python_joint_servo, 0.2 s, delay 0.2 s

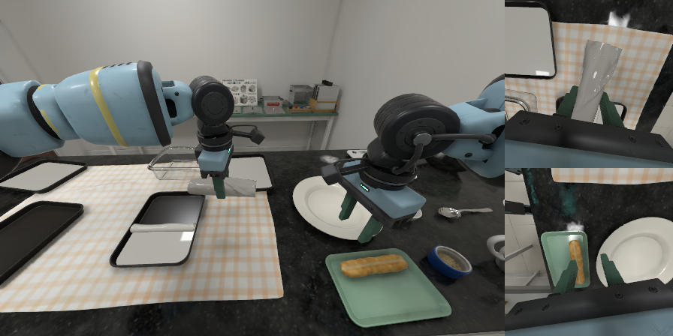R joints 152 47 -110 120 -68 85 -38, 423 -206 115, 0 -1 -100, 96 27 0, 44. L joints 139 21 -99 89 107 -88 -28, 527 74 125, 4 0 -100, -100 7 -4, 40. Torso joints 385. Base. Head 0 35. Camera 210 0 405, 82 0 -57, 0 -100 0
right.servo_j([2.652, 0.826, -1.914, 2.091, -1.190, 1.477, -0.665])
right.gripper.move(0.044)
left.servo_j([2.434, 0.369, -1.722, 1.557, 1.870, -1.543, -0.485])
left.gripper.move(0.040)
torso.move(0.385)
base.move(0.000, 0.000, 0.000)
head.move(0.001, 0.612)

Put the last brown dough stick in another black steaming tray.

right.servo_j([2.621, 0.879, -1.887, 2.129, -1.221, 1.499, -0.631])
left.servo_j([2.424, 0.437, -1.737, 1.476, 1.813, -1.541, -0.608])
left.gripper.move(0.038)
